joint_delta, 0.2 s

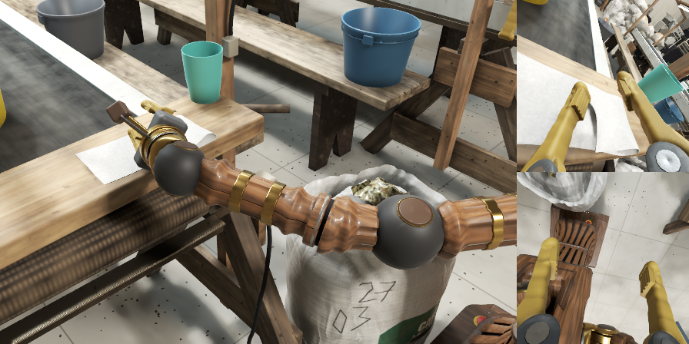R joints 131 35 87 101 127 103 -111, 376 -145 958, 0 0 -100, 0 -100 0, 100. L joints 89 65 106 40 146 48 -13, 642 615 906, 94 -30 -18, -3 -59 81, 36. Torso joints 135. Camera -31 983 1344, 59 -55 -59, -68 -74 1

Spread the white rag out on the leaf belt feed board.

L539497479486440506448500
